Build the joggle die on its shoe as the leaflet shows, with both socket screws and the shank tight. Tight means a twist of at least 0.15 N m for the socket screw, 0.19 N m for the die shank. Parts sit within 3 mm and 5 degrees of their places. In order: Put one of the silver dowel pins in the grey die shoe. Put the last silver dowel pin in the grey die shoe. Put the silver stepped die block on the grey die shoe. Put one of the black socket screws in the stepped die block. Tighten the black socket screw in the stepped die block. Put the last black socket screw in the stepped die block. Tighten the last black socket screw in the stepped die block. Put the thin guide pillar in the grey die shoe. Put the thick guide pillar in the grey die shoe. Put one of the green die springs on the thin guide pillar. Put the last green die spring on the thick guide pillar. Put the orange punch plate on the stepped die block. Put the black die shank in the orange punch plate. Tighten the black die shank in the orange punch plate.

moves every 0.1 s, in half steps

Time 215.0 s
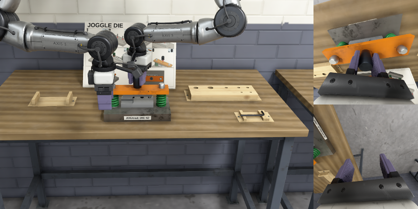C526 R461617492500600499504499400068e381561510 L482625554500600500409500542031e558561532

L500492503500606500500e498496487
L500492500500606500500e498496491
L500492500500606500500e488488464
L500492500500606500500e470476433
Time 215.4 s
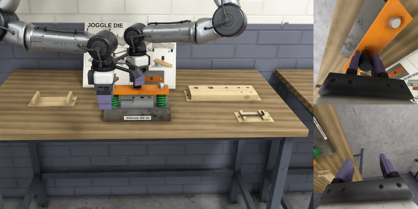C526 R461617493500600499504499400068e381561510 L482625554500600500465500594031e557560528

L500492497500608500500e457468415
L500492497500600500515e453466420
L500492497500562500511
L500492497500522500500
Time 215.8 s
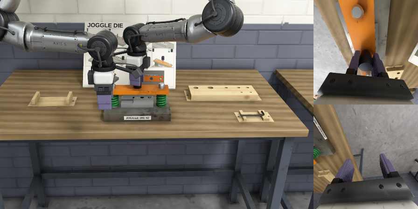C526 R461617493500600499504499400068e381561510 L481625554500600500531500595031e548554513

hold
hold
hold
hold
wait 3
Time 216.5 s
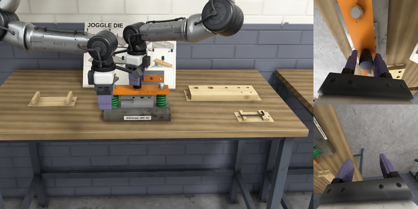C526 R461617493500600499504499400068e381561510 L482624554500600500532500595042e548554513

L500502500
hold
hold
hold
L500502500500452500500
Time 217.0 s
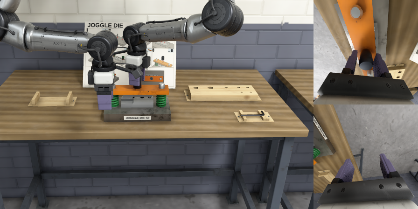C526 R461617493500600499504499400068e381561510 L482625554500600500532500595042e548554513

L500502503500402500500
L504504505500382500500
L501502502500382500500e547534603
L500500500500380500500e537530607
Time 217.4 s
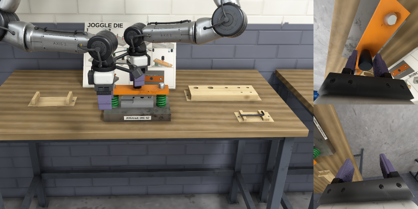C526 R461617493500600499504499400068e381561510 L481625554500600501456499590042e558561531

L501500502499382498500e528524604
L500500500499382498500
L500500500500382500500
L501500502500382500500
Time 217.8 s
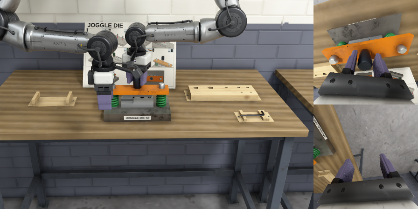C526 R461617493500600499504499400068e381561510 L481625554500600501403500523042e562565552

L501500502499380498500
L500500500497382500500
L500502500497382500500
L500502500500382500500
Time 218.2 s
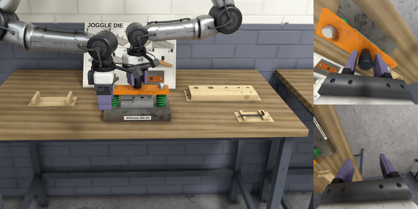C526 R461617493500600499504499400068e381561510 L482625554500600500420500440042e560567572

L500500500500382500500
L499500498500382500500
L499500498500382500500
L500500500499382498500
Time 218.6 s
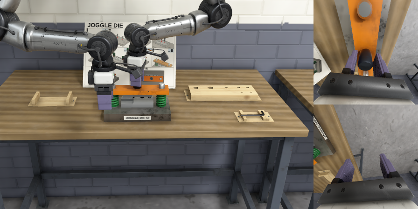C526 R461617493500600499504499400068e381561510 L482625554500600501496501400042e553565590

L501498502499382498500
L498498501499382498500
L498498501500382500500
L498500501498382501500
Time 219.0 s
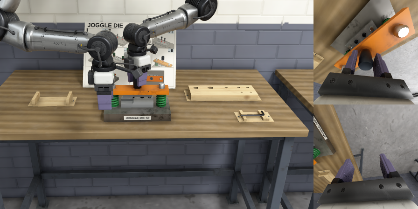C526 R461617493500600499504499400068e381561510 L482625554500600501574501433042e541561607

L500500500499382498500
L499500498499382498500e422470553
L498500497500382500500
L499500498500384500500
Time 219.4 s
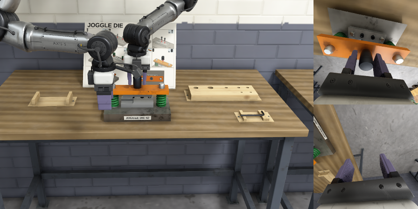C526 R461617493500600499504499400068e381561510 L482625554500600500599500514042e525554619

L498498501500382500500
L498498501499382498500
L500500500499382498500e398450517
L499500498499382498500e404452505
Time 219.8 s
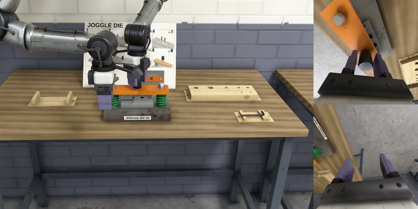C526 R461617493500600499504499400068e381561510 L482625554500600500553500585042e503544625

L500500500500382500500e433466497
L498500501500382500500e469482498
L502500499499390498460e500500500
L499500498500430500460e508506501
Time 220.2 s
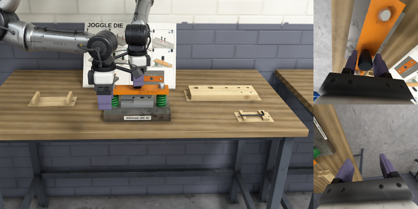C526 R461617493500600499504499400068e381561510 L482625554500600500470500595042e494540625

L499500498500476500460e506504501
L500498500e503500500
L500498500500500500464
hold
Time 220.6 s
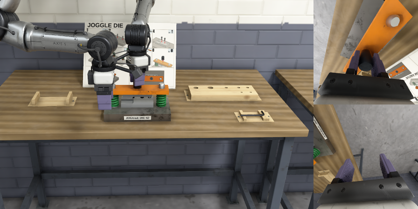C526 R461617493500600499504499400068e381561510 L482625554500600500460500591031e495540625

hold
hold
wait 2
L500498500500546500500
L500498500500592500500e586542501
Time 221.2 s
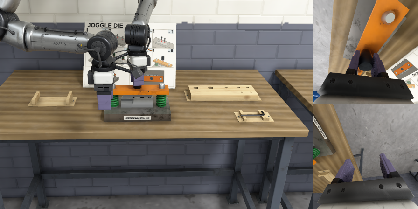C526 R461617493500600499504499400068e381561510 L482625554500600500481500598031e498541625

L500498500500612500500e604550492
L500498500500612500500e601548482
L500498500500612500500e598544474
L500498500500612500500e594542465
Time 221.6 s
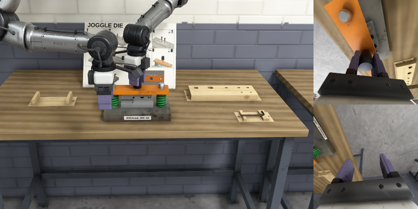C526 R461617493500600499504499400068e381561510 L482625554500600500559500580031e519552621

L500498500500612500500e588538457
L500496500500612500500e581534452
L499496498500612500500e575530447
R500500500 L499496498500612500500e570528440
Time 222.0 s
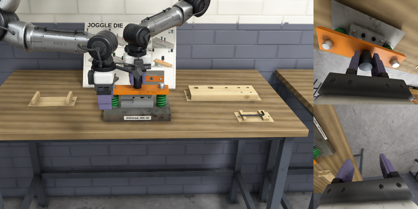C526 R461617493500600499504499400068e381561510 L482625554500600500600500510031e537559611

L499496498500610500500e565526437
L499496498500610500500e558522434
L499496498500612500500e553518431
L497496500500612500500e548516427
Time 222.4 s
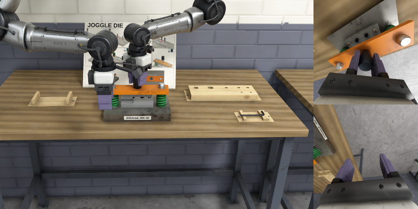C526 R461617493500600499504499400068e381561510 L482625554500600500575500434031e550564597

L497496500500612500500
L496496501500610500500
L496496501500610500500
L496496501500612500500
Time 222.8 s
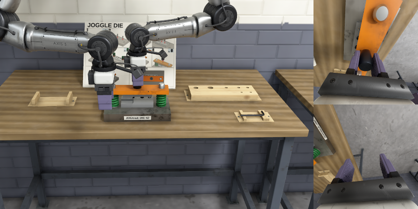C526 R461617492500600499504499400068e381561510 L482625554500600500502500400031e558566581

L496496501500612500500
L496494501500612500500e517500410
L496494501500612500500
L496494501500610500500
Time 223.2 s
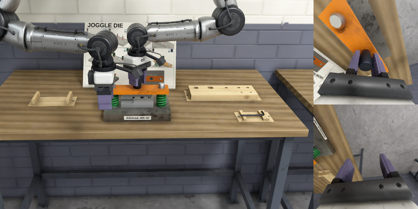C526 R461617492500600499504499400068e381561510 L482625554500600500428500431031e562566562

L498494501500612500500
L498494501500612500500
L498494501500612500500
L498494501500610500500
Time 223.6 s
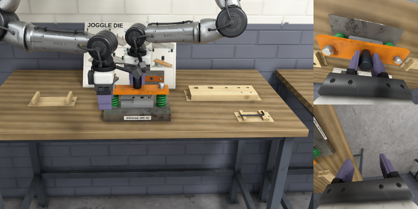C526 R461617492500600499504499400068e381561510 L482626554500600500400500507031e561564543

L498494501500610500500
L501496502500612500500e486488451
L501496502500612500500e495496484
L501496502500610500500e498498491
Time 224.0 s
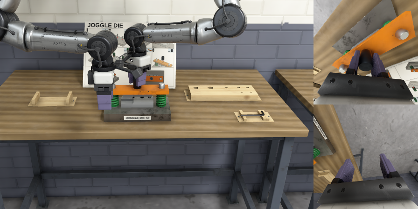C526 R461617493500600499504499400068e381561510 L482626554500600500437500578031e558561532

L500496500502612499500e489490468
L500494500500612500500e473478438
L501494502500612500500e458468417
L503494500500604500500e452466419
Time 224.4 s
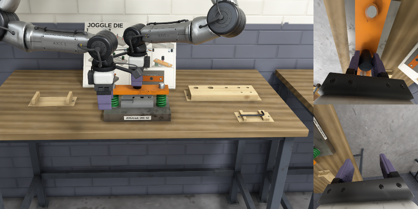C526 R461617492500600499504499400068e381561510 L482626554500600500513500599032e553557520

L503494500500568500500
L500500503502476499500
L498502501500454500500
hold
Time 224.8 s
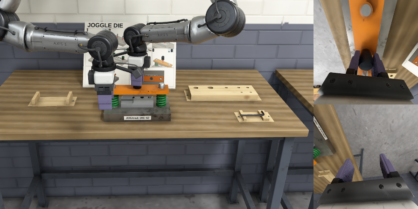C526 R461617493500600499504499400068e381561510 L482625554500600500513500599031e551557518

hold
L498502501
L498502501500500500500
L498502501500510500500
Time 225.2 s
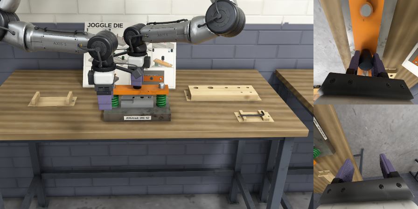C526 R461617492500600499504499400068e381561510 L482625554500600500514500599031e551557518

L498502501500518500500
L498502501500514500500
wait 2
L500500500500500500500
hold
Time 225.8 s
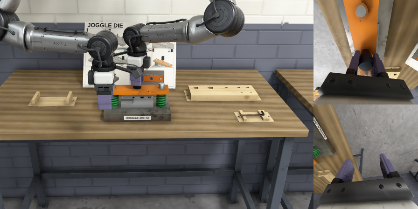C526 R461617493500600499504499400068e381561510 L482626554500600500521500598031e550556516

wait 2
L498500501500500500514
L498500501500500500511
hold
L500500500
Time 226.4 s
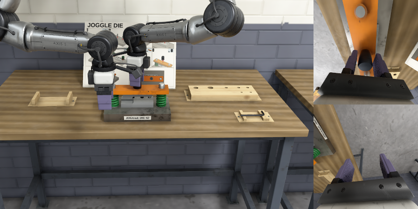C526 R461617493500600499504499400068e381561510 L481626555500600500521500598042e550556516

hold
hold
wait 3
L500476500
L504450505500498500540
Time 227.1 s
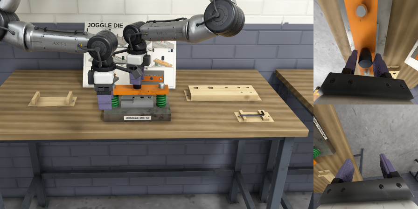C526 R461617493500600499504499400068e381561510 L482622555500600500521500598042e550555515

L527442522500486500540
L551448545500472500540
L568458561500462500540
L574466569500458500539e595512591
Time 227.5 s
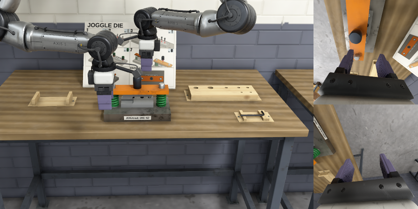C526 R461617492500600499504499400068e381561510 L493612564500600500500500600064e560555520

L575474571500456500500e614510632
L575476571500456500500e618498659
L575480567500456500500e609478653
L574484559500458500500e599458643
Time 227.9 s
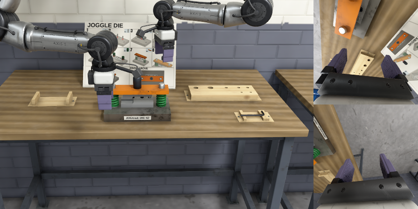C526 R461617493500600499504499400068e381561510 L509607578500600500468499595090e584555550

L562486546500466500500e577452617
L546486531499478498500e552458586
L522492513497488500500e526476545
Le509492516
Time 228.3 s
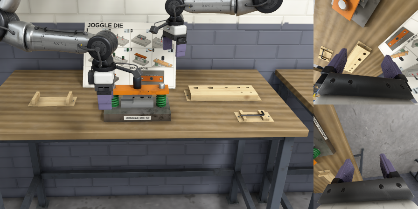C526 R461617493500600499504499400068e381561510 L517605584500600500454500589090e596546569

L500500500500500500500
hold
hold
hold
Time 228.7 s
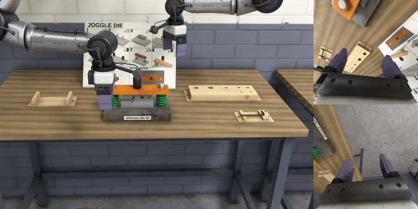C526 R461617493500600499504499400068e381561510 L517604584500600500454500589090e596546569

hold
hold
hold
hold
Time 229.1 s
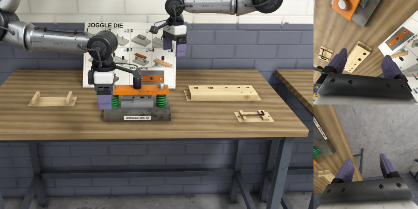C526 R461617493500600499504499400068e381561510 L517604584500600500454500589090e596546569

done
